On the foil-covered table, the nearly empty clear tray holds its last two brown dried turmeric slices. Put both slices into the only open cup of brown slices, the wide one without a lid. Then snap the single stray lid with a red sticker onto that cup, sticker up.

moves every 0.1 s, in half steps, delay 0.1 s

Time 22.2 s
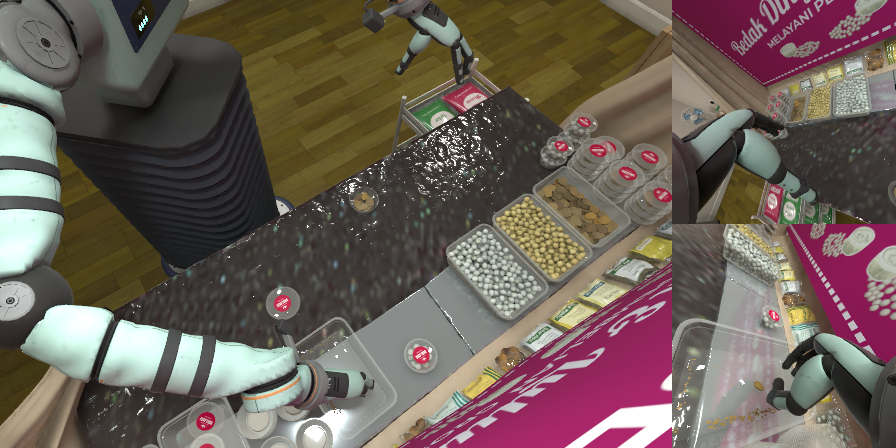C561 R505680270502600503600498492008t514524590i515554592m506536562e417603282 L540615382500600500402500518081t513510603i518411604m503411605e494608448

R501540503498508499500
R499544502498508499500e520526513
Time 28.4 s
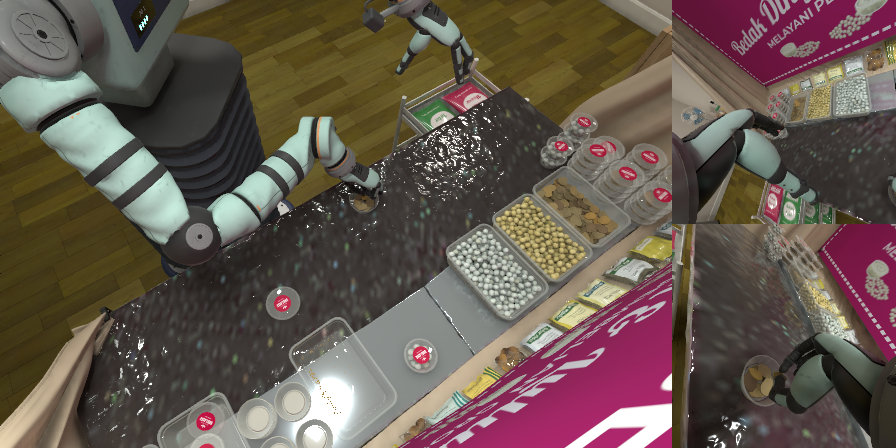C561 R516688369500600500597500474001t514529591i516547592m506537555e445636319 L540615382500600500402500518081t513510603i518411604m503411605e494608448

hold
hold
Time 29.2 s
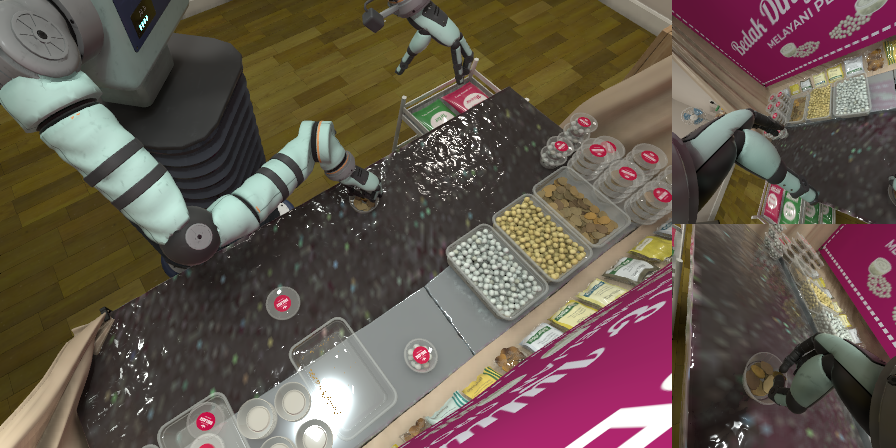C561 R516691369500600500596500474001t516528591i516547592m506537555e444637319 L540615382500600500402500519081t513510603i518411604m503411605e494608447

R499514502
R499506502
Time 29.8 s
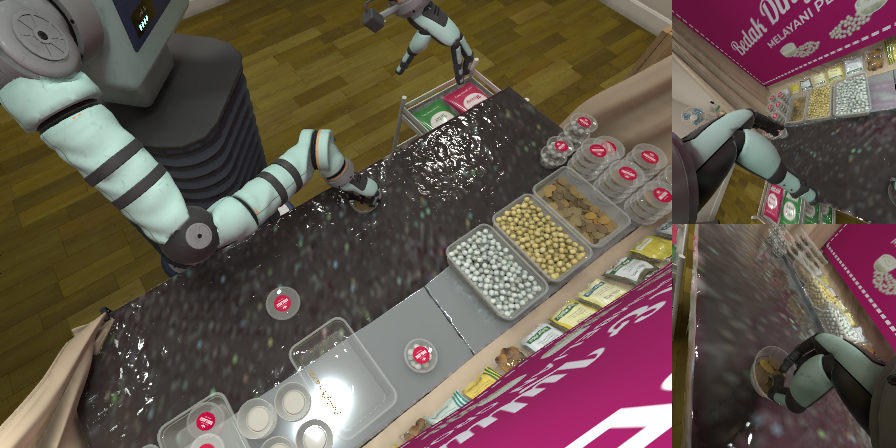C561 R516695369500600500597500475001t516528591i516547592m506537555e444638320 L540615382500600500402500519081t513510603i518411604m503411605e494608447

Rt500504498i500497498
Rt500502499i500499499
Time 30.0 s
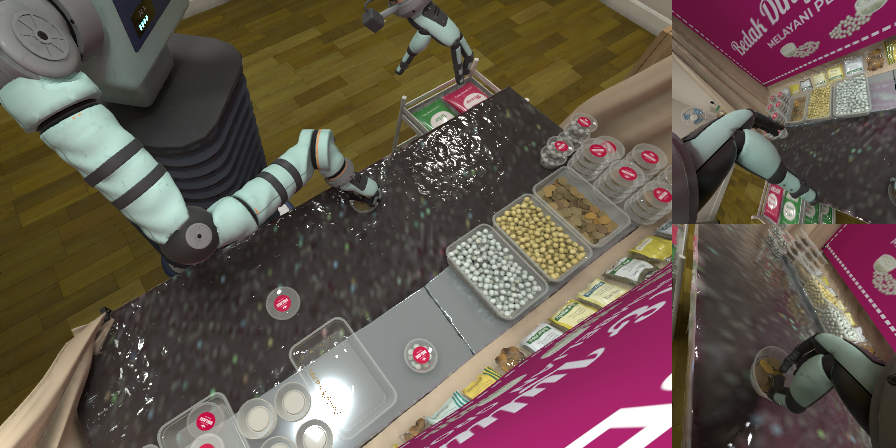C561 R516695369500600500597500475001t516528591i516547592m506537555e444638320 L540615382500600500402500519081t513510603i518411604m503411605e494608447

R499494502t500499500i500501500
hold
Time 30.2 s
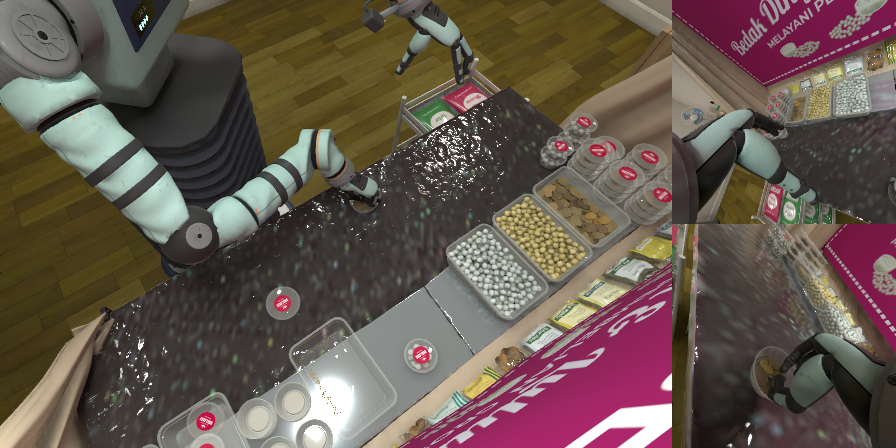C561 R516695369500600500597500475001t516528591i515547592m506537555e444638320 L540615382500600500402500518081t513510603i518411604m503411605e494608447

R497492501t500498500i500502500
R497478501t499495500i499507500m500499503
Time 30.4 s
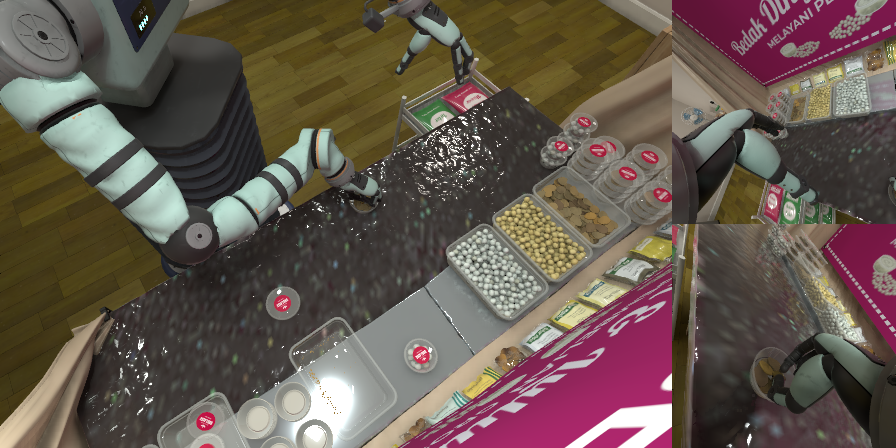C561 R516695369500600500597500475002t516528591i516547592m506537555e444637320 L540615382500600500402500518081t513510603i518411604m503411605e494608447

R499462502t499497500i499506500m500499504
R499468502m500500505
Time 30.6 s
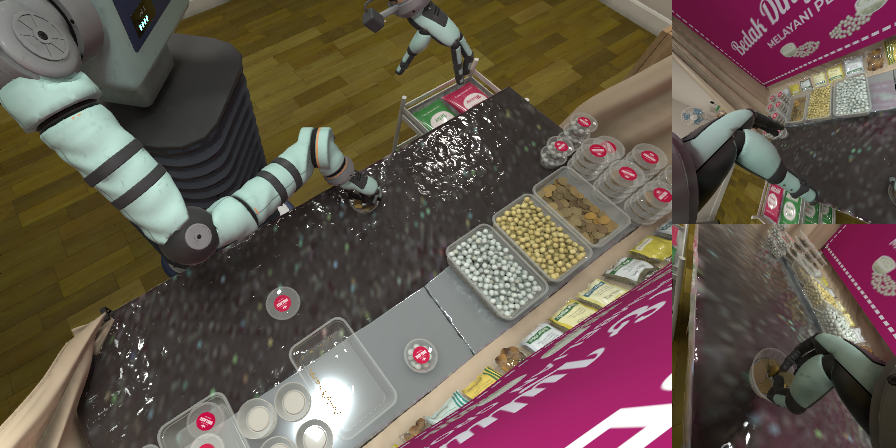C561 R516693369500600500597500475004t516527591i515549592m506537555e444637319 L540615382500600500402500518081t513510603i518411604m503411605e494608447

R497486501m500500504
Rm500500503
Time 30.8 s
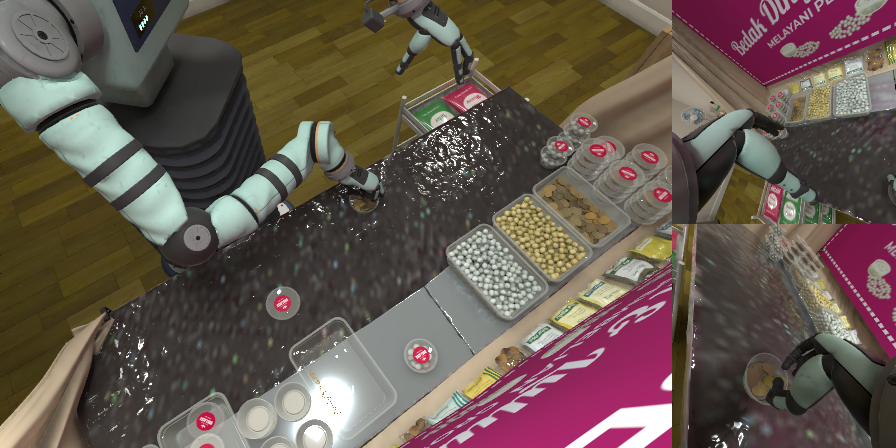C561 R516689369500600500597500475008t515525591i515553592m506537559e444637318 L540615382500600500402500519081t513510603i518411604m503411605e494608447

R499496502m500500502
hold
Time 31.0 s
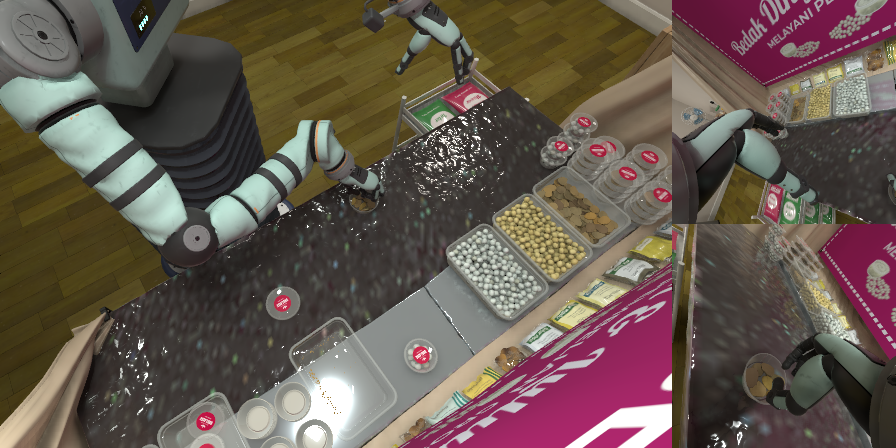C561 R516689369500600500597500475008t515525591i515554592m506537561e444637318 L540615382500600500402500519081t513510603i518411604m503411605e494608447

R496490495t499495500i499505500
R486474483500504500500t499490500i499511500e495490479
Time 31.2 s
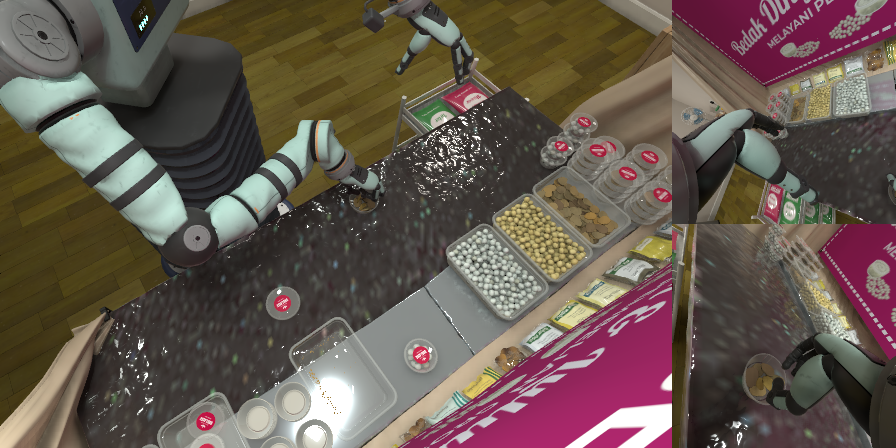C561 R516689369500600500597500475008t515525591i515554592m506537562e444637318 L540615382500600500402500518081t513510603i518411604m503411605e494608447

R471468466500506500500t497486501i498515500
R455476441500508500500t499485506i499517506m500500501
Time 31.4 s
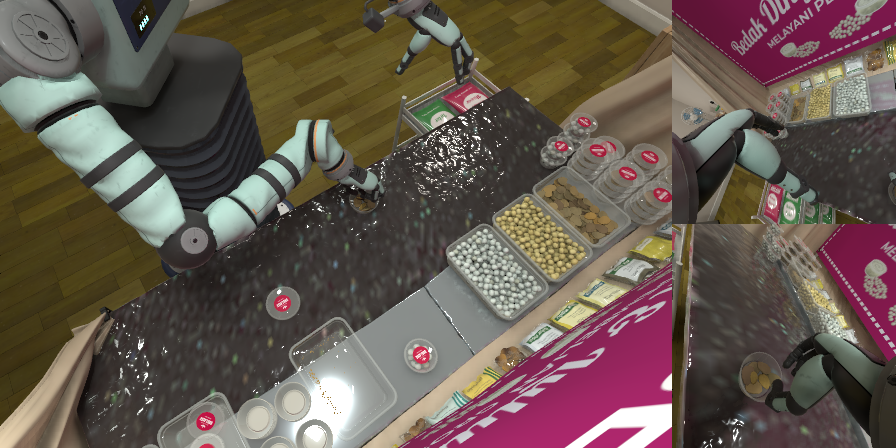C561 R515687367500600500596500473014t514521591i514558592m506537562e443636316 L540615382500600500402500519081t513510603i518411604m503411605e494608447

R443488425502510501500t499487507i499513508
R439494420502512501500i500508506e438482438
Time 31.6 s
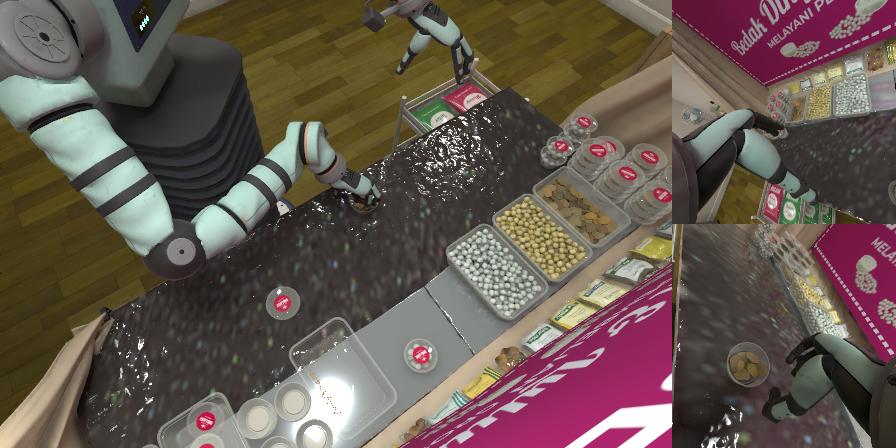C561 R510684361501600501596500471029t513512592i513568593m506537562e438635310 L540615382500600500402500519081t513510603i518411604m503411605e494608447

R439496420500512500500t500495503e437474440
R439498420500512500500e434470445
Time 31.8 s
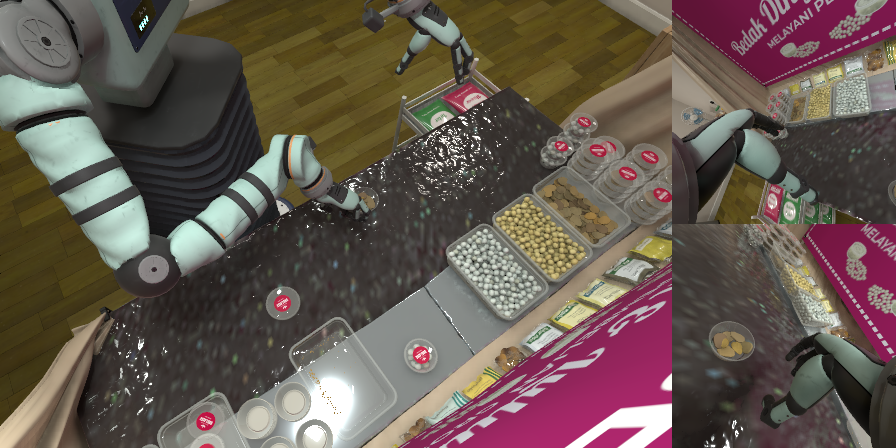C561 R504683352501600502594500467039t513505597i513576599m506537563e431633303 L540615382500600500402500519081t513510603i518411604m503411605e494608447

R439498420500512500500e432464449
R441498421502512501500e435458453
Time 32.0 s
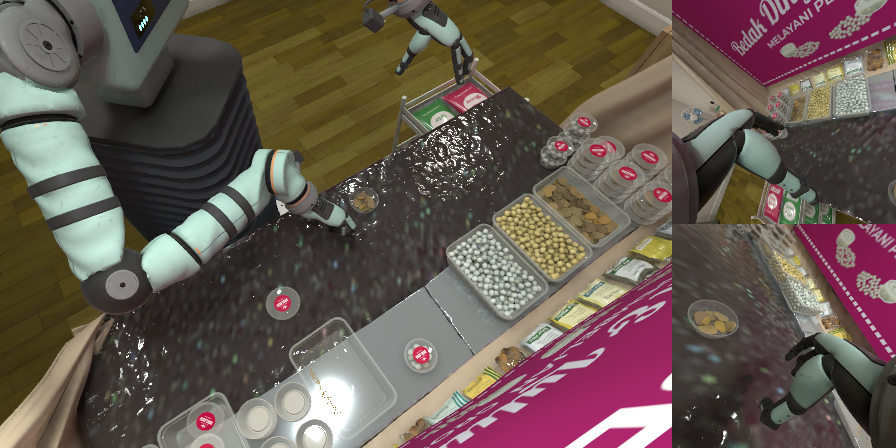C561 R497683343501600502593500463041t513503598i513576599m506537563e423630297 L540615382500600500402500519081t513510603i518411604m503411605e494608447

R440498423502512501500e436454455
R441498421500512500500e438448459
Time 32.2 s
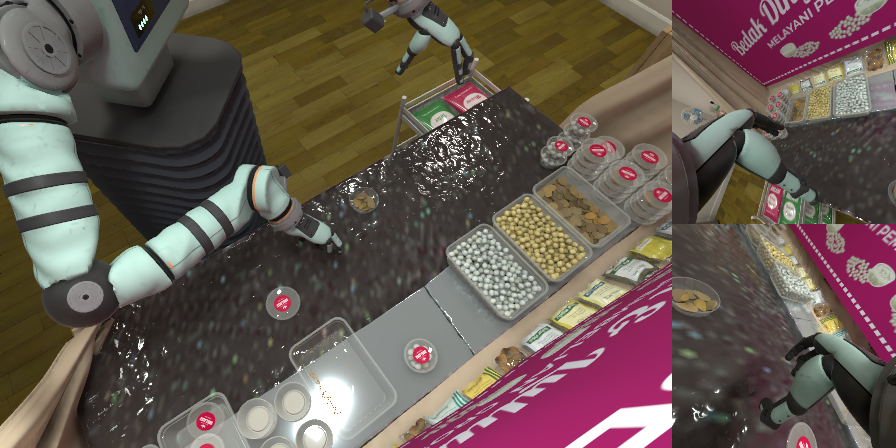C561 R491683334501600503591500458042t513503599i513576599m506537563e416625291 L540615382500600500402500519081t513510603i518411604m503411605e494608448

R442500422500512500500
R442506427500510500500
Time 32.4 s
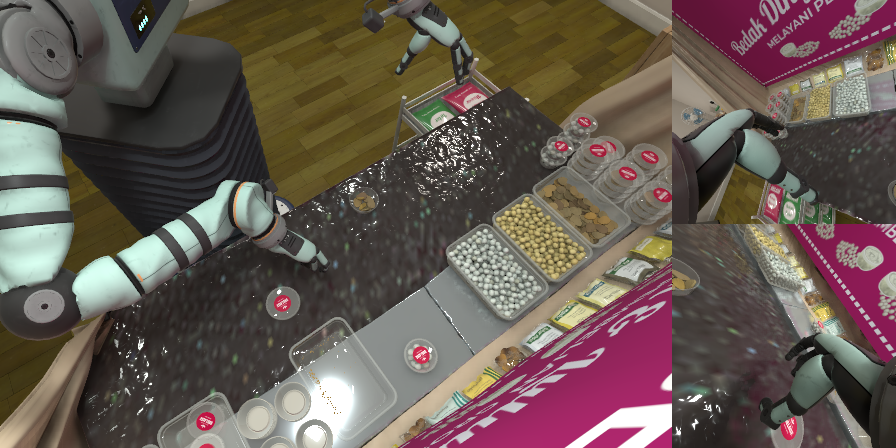C561 R484684325501600503589500454042t513503599i513576599m506537563e408619287 L540615382500600500402500519081t513510603i518411604m503411605e494608448

R452514442500508500500
R472522464
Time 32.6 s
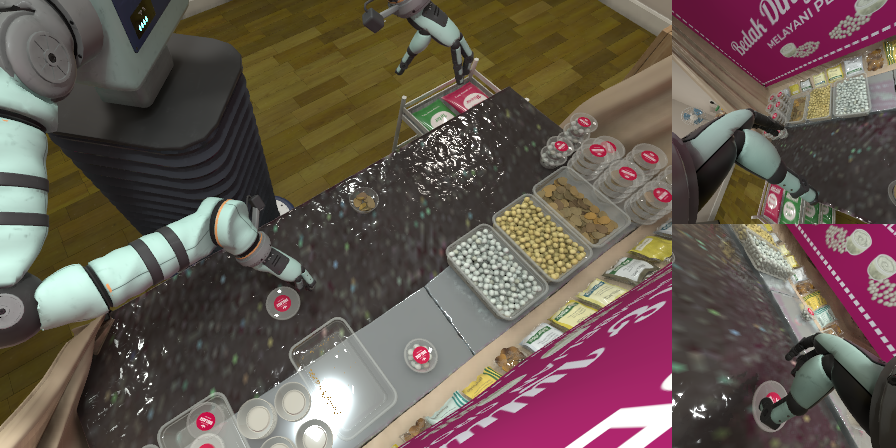C561 R478684316502600503587500451042t513503599i513576599m506537563e402613284 L540615382500600500402500519081t513510603i518411604m503411605e494608448

R488522484499502502500
R495510497
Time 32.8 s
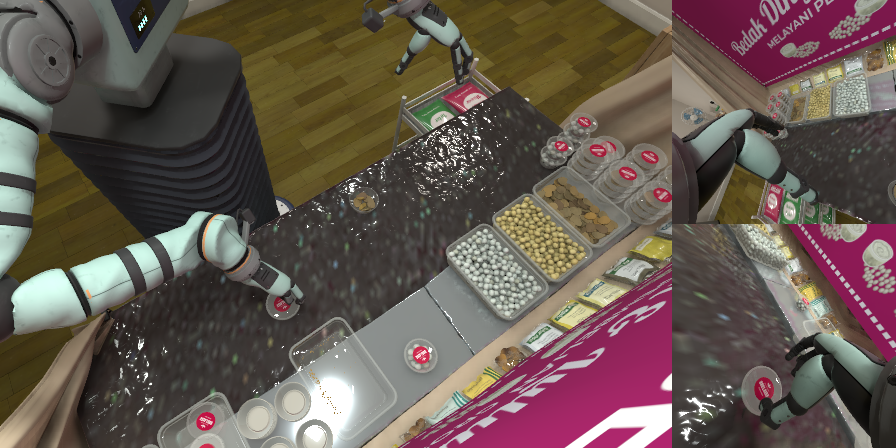C561 R475687312502600504586500449042t513503599i513576599m506537563e398611283 L540615382500600500402500519081t513510603i518411604m503411605e494608448

hold
hold
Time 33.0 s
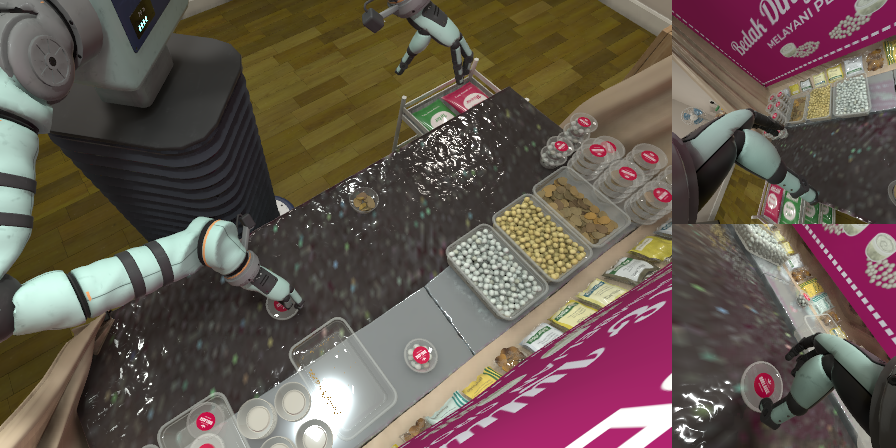C561 R474689311501600503586501449042t513503599i513576599m506537563e398612283 L540615382500600500402500519081t513510603i518411604m503411605e494608448

hold
hold
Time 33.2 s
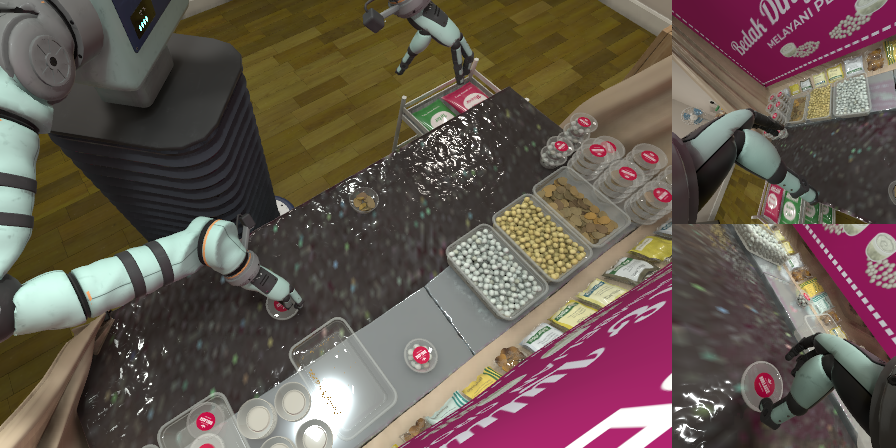C561 R474689311501600503586501449042t513503599i513576599m506537563e398612283 L540615382500600500402500518081t513510603i518411604m503411605e494608448

hold
hold
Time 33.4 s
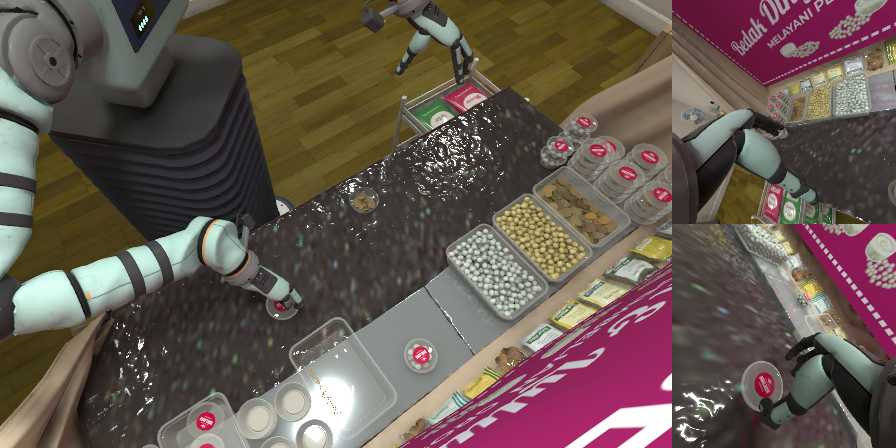C561 R474689311501600503586501449042t513503599i513576599m506537563e398612283 L540615382500600500402500519081t513510603i518411604m503411605e494608448

hold
hold
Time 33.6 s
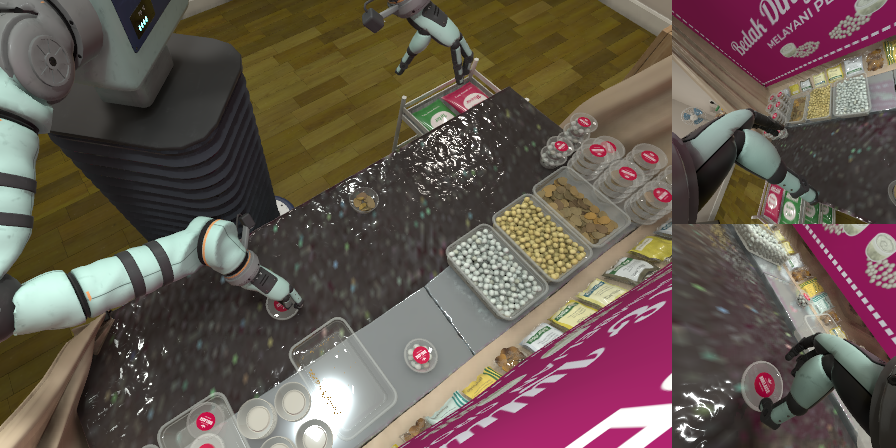C561 R474689311501600503586501449042t513503599i513576599m506537563e398612283 L540615382500600500402500519081t513510603i518411604m503411605e494608448

hold
hold
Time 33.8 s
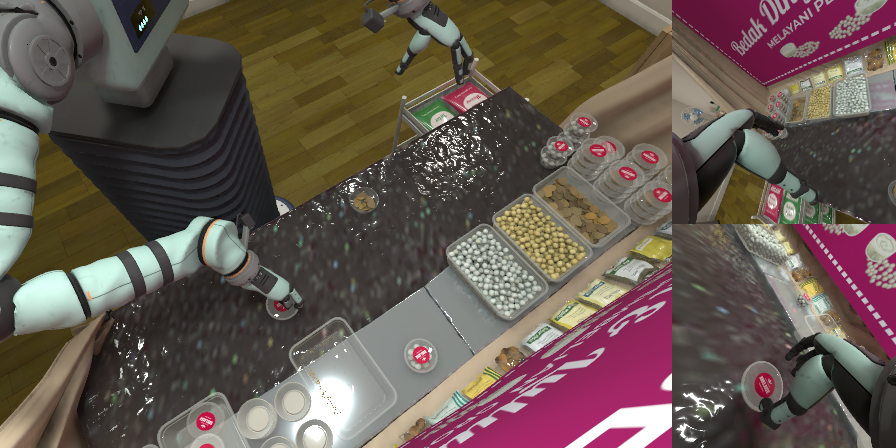C561 R474689311501600503586501449042t513503599i513576599m506537563e398612283 L540615382500600500402500519081t513510603i518411604m503411605e494608448

R500516504
R502534505501500498500
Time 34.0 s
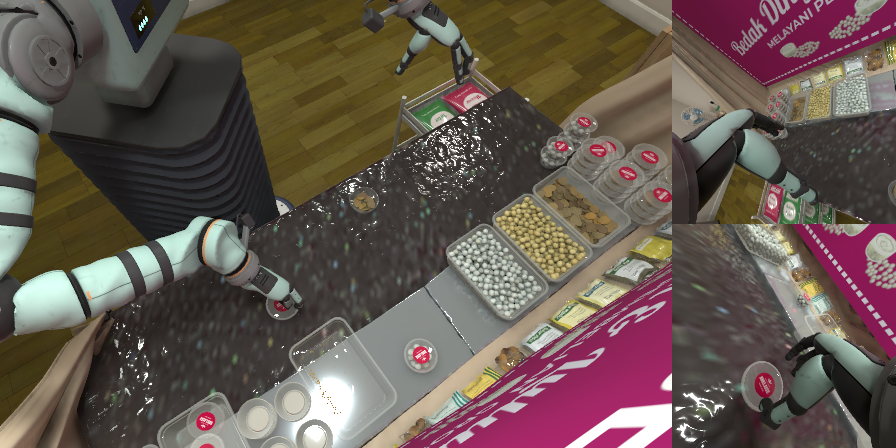C561 R474689311501600503586501449042t513503599i513576599m506537563e398612283 L540615382500600500402500519081t513510603i518411604m503411605e494608448

R501534503
R499526502
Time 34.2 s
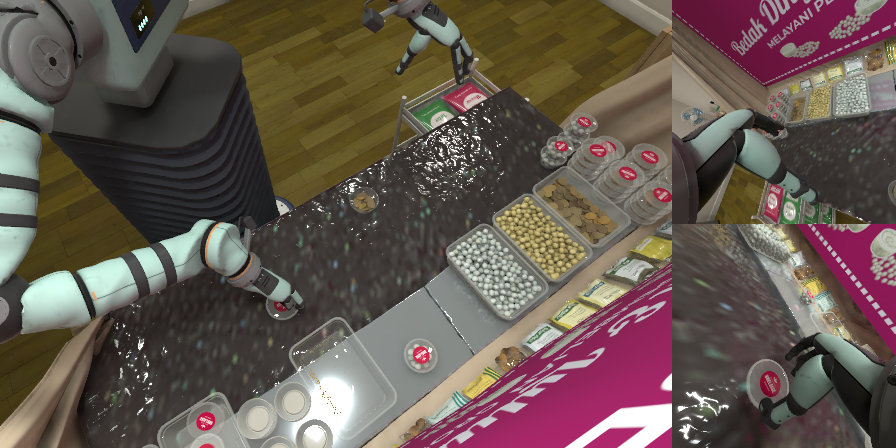C561 R474693312502600504586501449042t513503599i513576599m506537563e398615284 L540615382500600500402500519081t513510603i518411604m503411605e494608448

R499516502
R499508502
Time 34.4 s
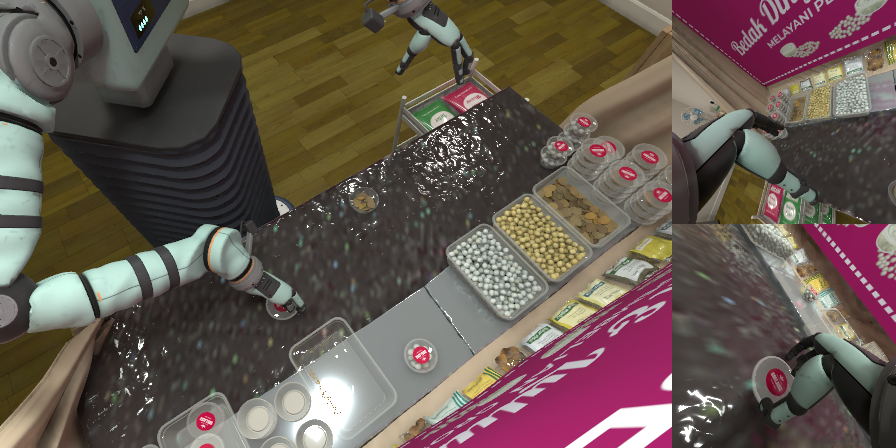C561 R474696312502600504586500449042t513503599i513576599m506537563e398617286 L540615382500600500402500518081t513510603i518411604m503411605e494608448

hold
hold
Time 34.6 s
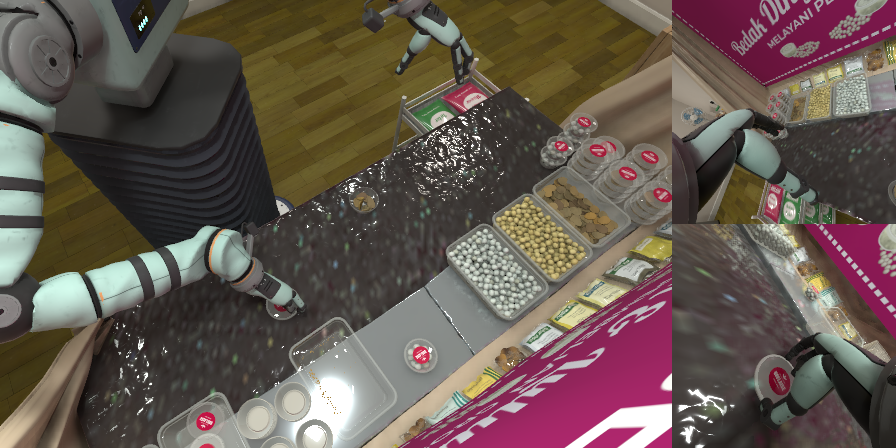C561 R475697312502600504586500449042t513502598i513576599m506537563e398618286 L540615382500600500402500519081t513510603i518411604m503411605e494608448

hold
Rt500501499
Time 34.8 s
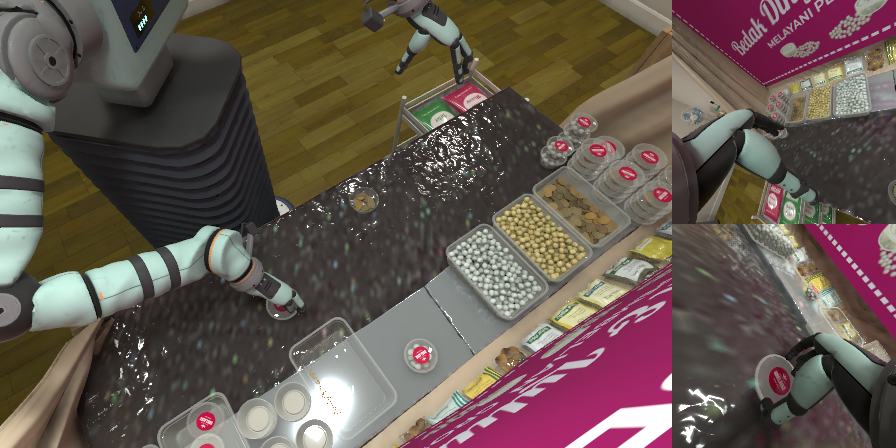C561 R474697312502600504586500449042t513503598i513577599m506537563e398618286 L540615382500600500402500518081t513510603i518411604m503411605e494608448

Rt500503497i500499500
Rt500505500i500495500m500500498
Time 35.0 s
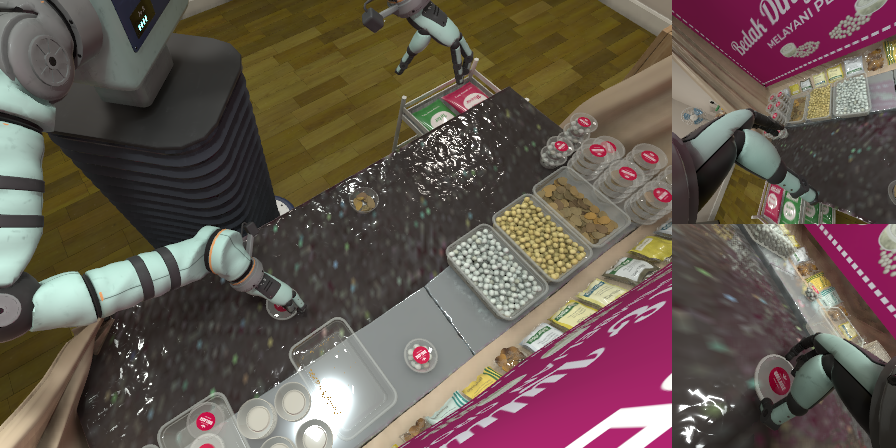C561 R475697312502600504586500449042t513502598i513577599m506537563e398618286 L540615382500600500402500519081t513510603i518411604m503411605e494608448

Ri500494500m500500497
Rt500504501
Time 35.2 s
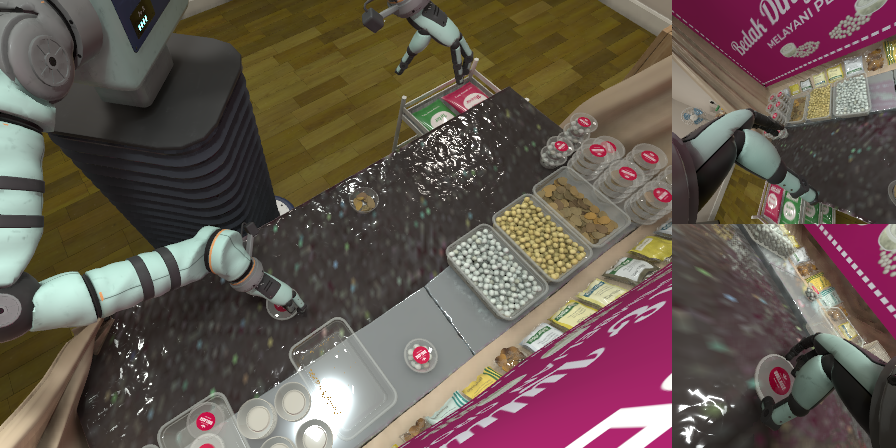C561 R475697312502600504586500449040t513504597i513576599m506537562e398618286 L540615382500600500402500519081t513510603i518411604m503411605e494608448

Rm500500497
Rm500500497
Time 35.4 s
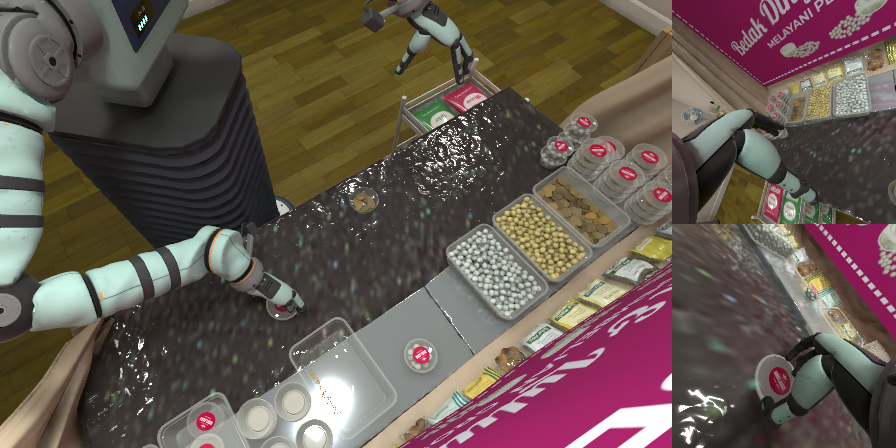C561 R475697312502600504586500449039t513504598i513575599m506537560e398618286 L540615382500600500402500519081t513510603i518411604m503411605e494608448

hold
hold
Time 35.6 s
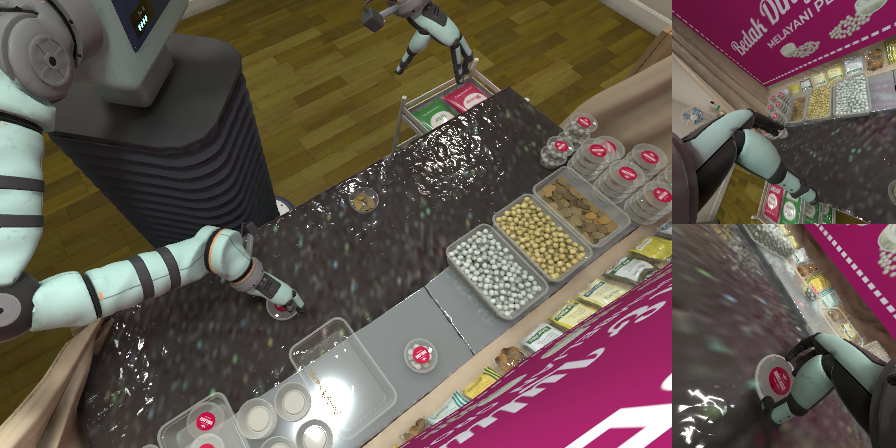C561 R475697312502600504586500449039t513504598i513575599m506537558e398618286 L540615382500600500402500518081t513510603i518411604m503411605e494608448

R497496501m500500498
R497486501
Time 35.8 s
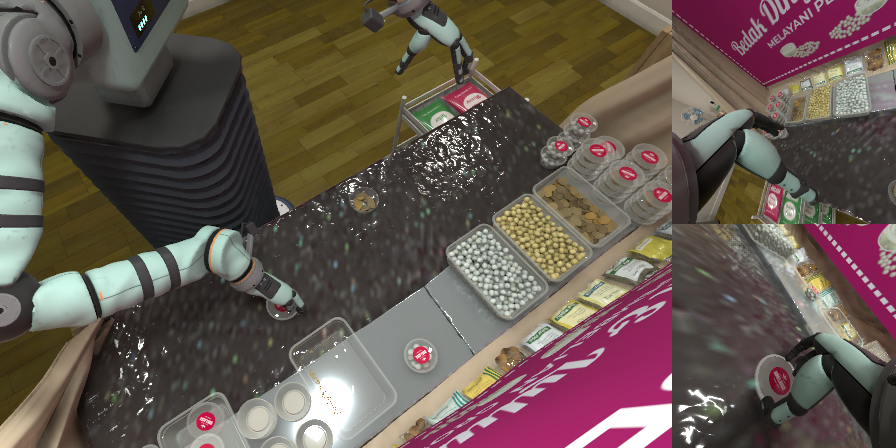C561 R475697312502600504586500449039t513504598i513575599m506537557e398618286 L540615382500600500402500518081t513510603i518411604m503411605e494608447

R499470502e506478489
R502458508
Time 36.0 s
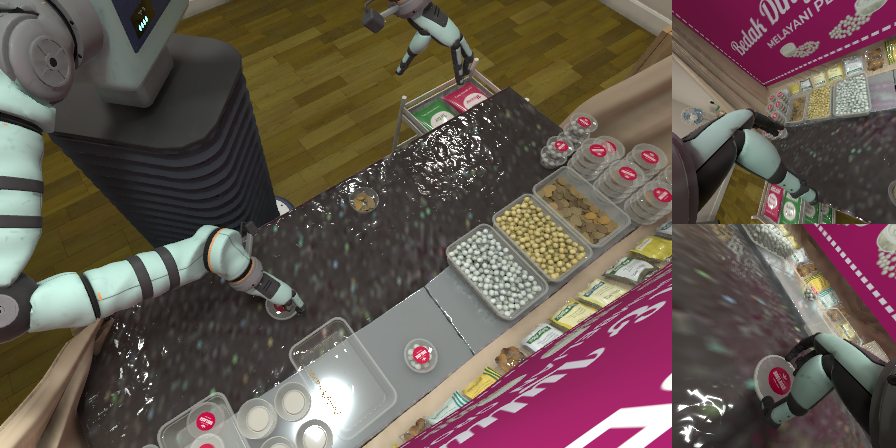C561 R474695312502600504586500449039t513504598i513574599m506537556e398617286 L540615382500600501402500518081t513510603i518411604m503411605e494608447

R512454523503500499500
R525456541504500497500
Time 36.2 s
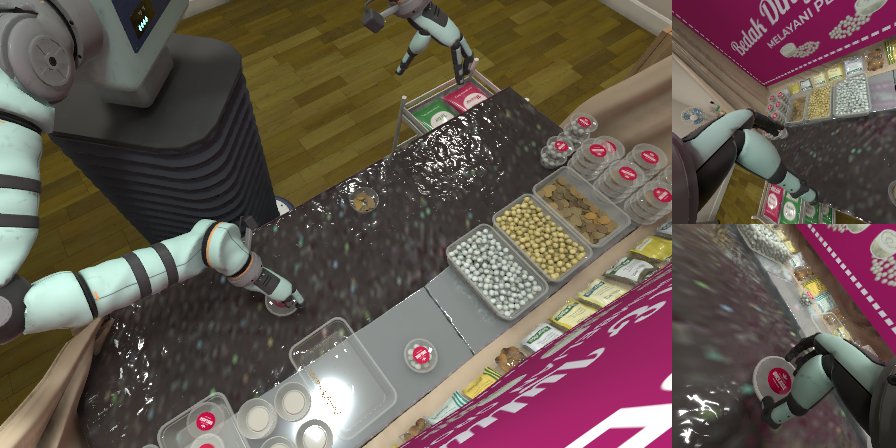C561 R475691313502600504586500449039t513504598i513574599m506537556e399614284 L540615382500600500402500518081t513510603i518411604m503411605e494608448

R541468559504500497500
R550482571504500497500
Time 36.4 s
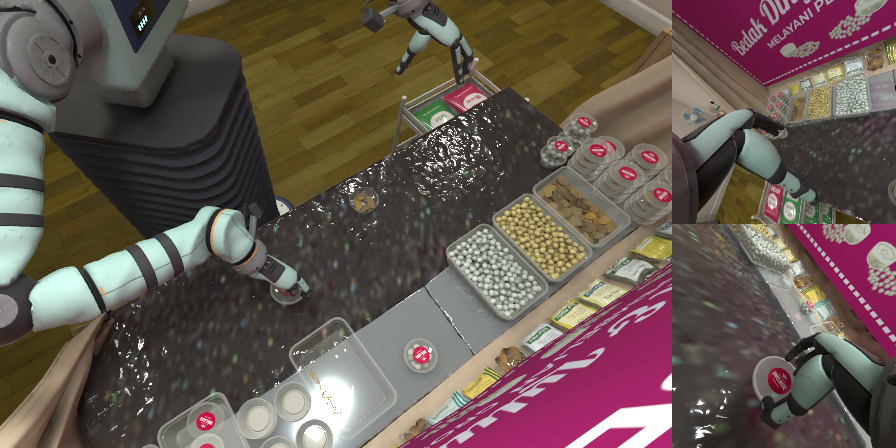C561 R479687318503600506586500449039t513504598i513574599m506537556e401615284 L540615382500600500402500518081t513510603i518411604m503411605e494608448

R553490577505498496500e555552533
R554494580506498497500
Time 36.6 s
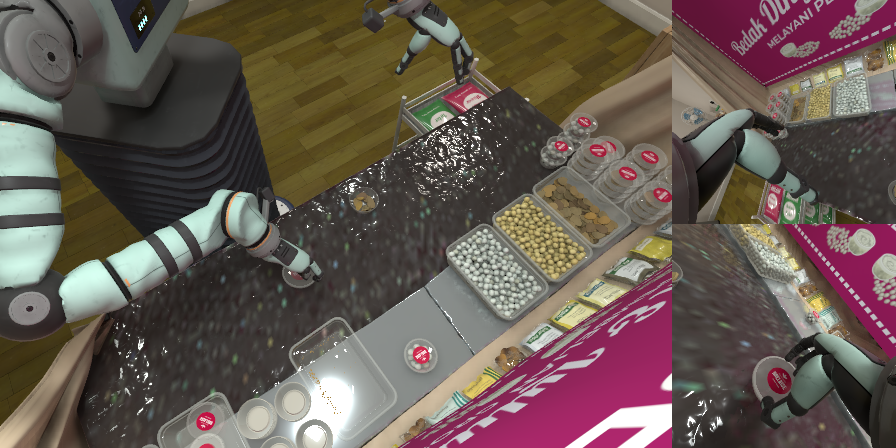C561 R485685326504600507586500449039t513504598i513574599m506537556e406621287 L540615382500600500402500518081t513510603i518411604m503411605e494608448

R554496580506500497500
R552496579505500496500
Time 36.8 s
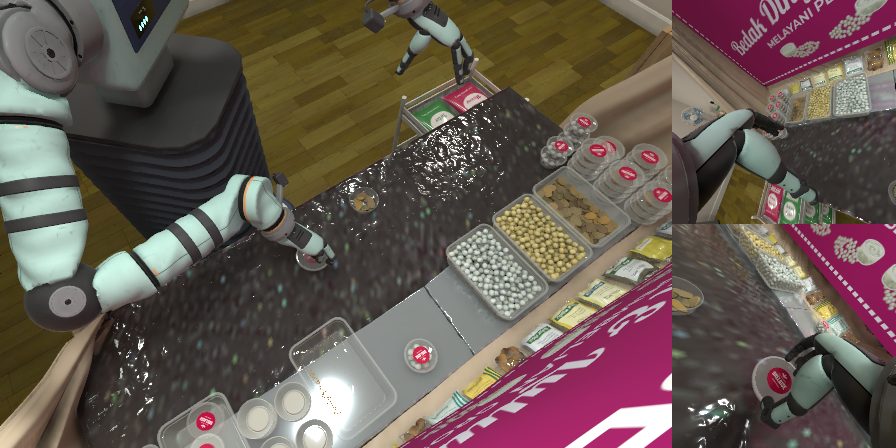C561 R491685335505599510586501449039t513504598i513574599m506537556e412626292 L540615382500600500402500518081t513510603i518411604m503411605e494608448

R553496577505500496500e560540553
R553496577505500496500e561532554
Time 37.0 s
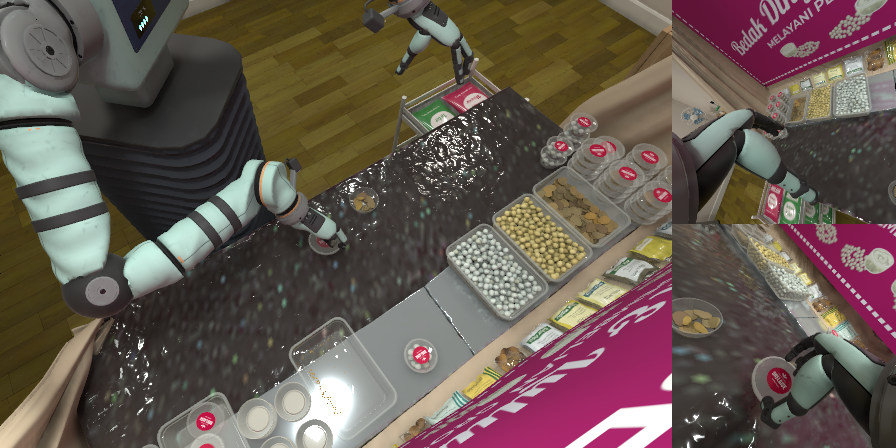C561 R497685344506599512586500449039t513504598i513574599m506537556e418632298 L540615382500600500402500518081t513510603i518411604m503411605e494608447

R553496577505500496500e558528557
R549496573505500496500e553524557
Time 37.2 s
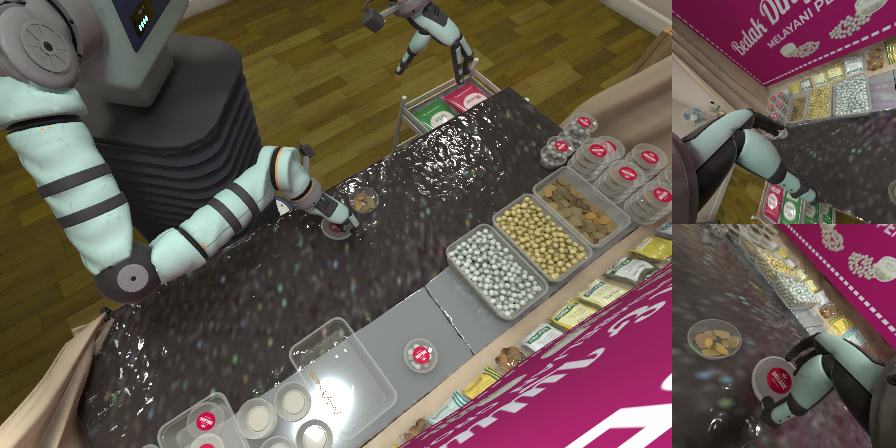C561 R504685352508599513586500449039t513504598i513574599m506537556e425636304 L540615382500600500402500518081t513510603i518411604m503411605e494608447

R539494558e543516547
R525494541e530508533
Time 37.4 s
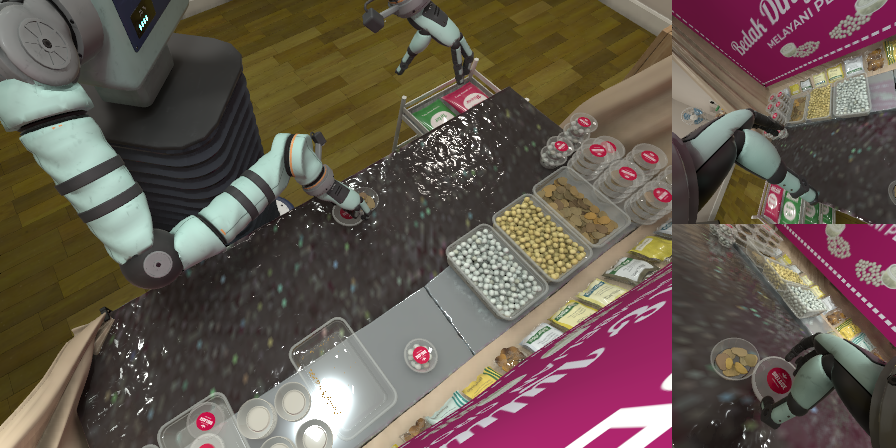C561 R509685360509599515586500449039t513504598i513574599m506537556e431639310 L540615382500600500402500518081t513510603i518411604m503411605e494608447

R511496522501500498500
hold
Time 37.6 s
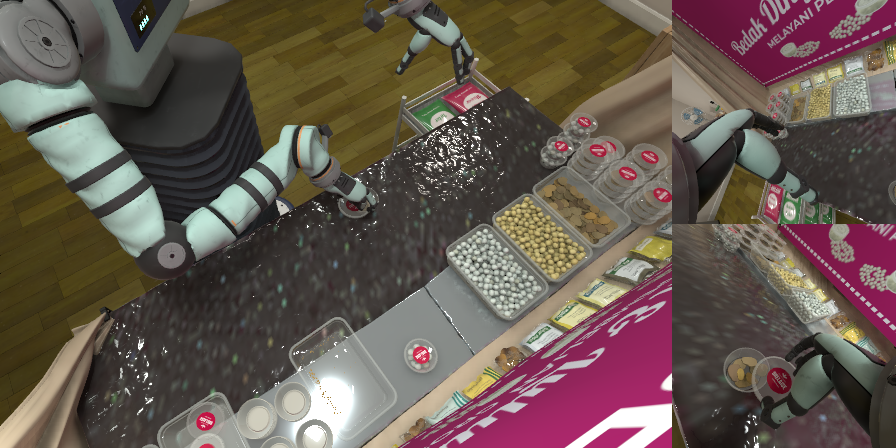C561 R512685363509598515586500449039t513504598i513574599m506537556e435640314 L540615382500600500402500518081t513510603i518411604m503411605e494608447

hold
hold
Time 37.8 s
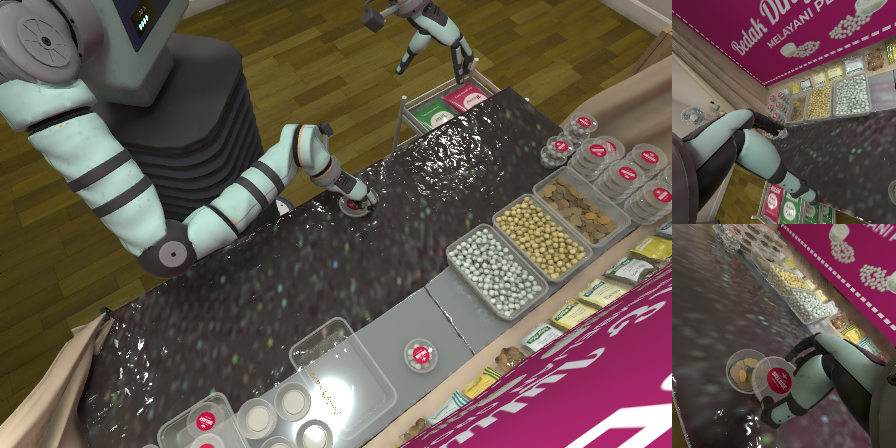C561 R512685363509598515586500449039t513504598i513574599m506537556e435640315 L540615382500600500402500518081t513510603i518411604m503411605e494608447

hold
R499498502
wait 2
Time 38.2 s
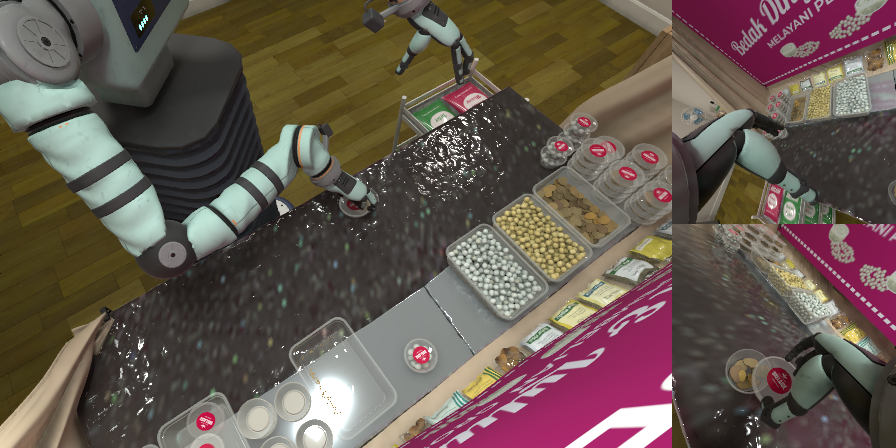C561 R512685363509598515586500449039t513504598i513574599m506537556e435640315 L540615382500600500402500518081t513510603i518411604m503411605e494608448

R506500510505500496500
R513504521511500492500
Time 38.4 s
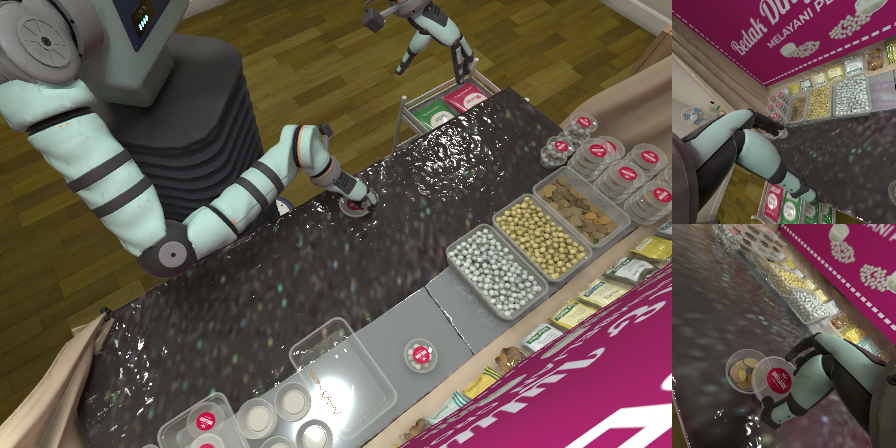C561 R512685363509598515586500449039t513504598i513574599m506537556e435640315 L540615382500600500402500518081t513510603i518411604m503411605e494608447

R519508529515500490500
R521512532515500490500
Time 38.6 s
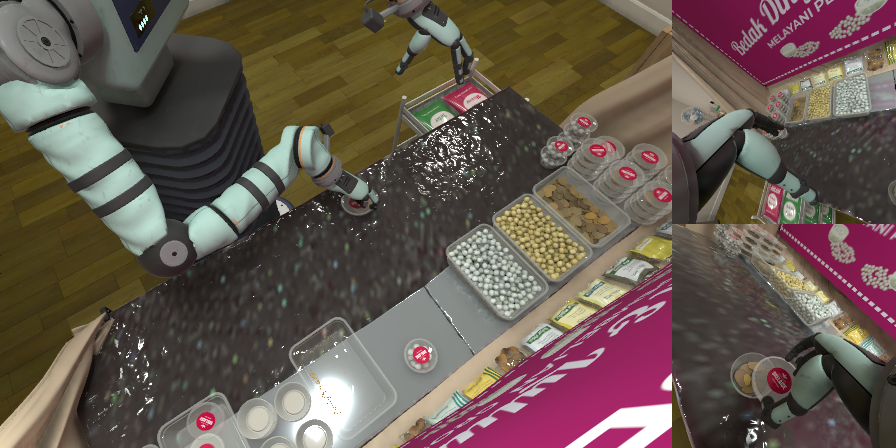C561 R513686366512597519586499449039t513504598i513574599m506537556e435640316 L540615382500600500402500518081t513510603i518411604m503411605e494608447

R515516522511500492500
R508516511
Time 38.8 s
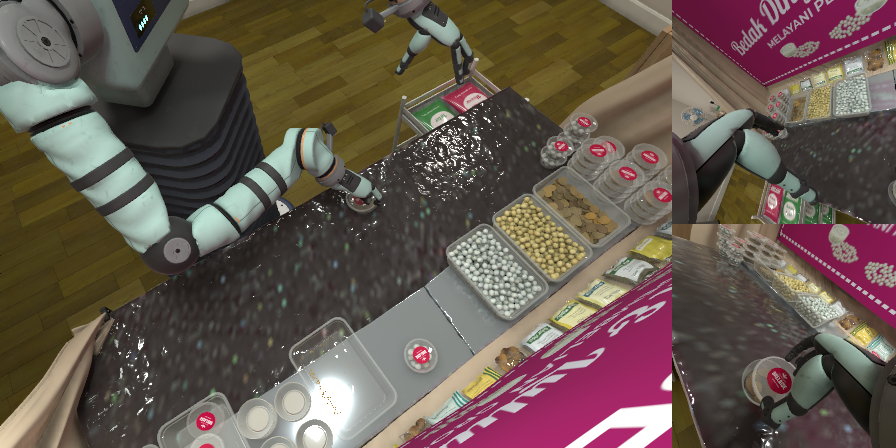C561 R516688369516596525586499449039t513504598i513574599m506537556e436641317 L540615382500600500402500519081t513510603i518411604m503411605e494608447

R500514504
R497508501501500498500
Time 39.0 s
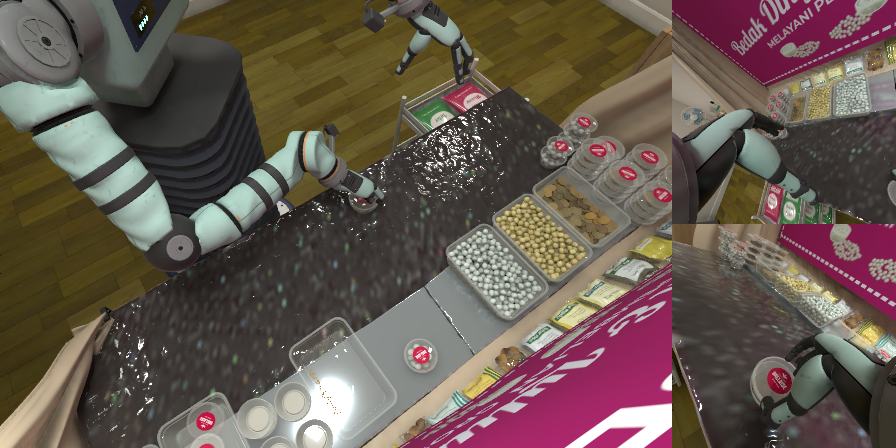C561 R517690371517595527586499449039t513504598i513574599m506537556e436642318 L540615382500600500402500518081t513510603i518411604m503411605e494608447

R499504502
R499504502
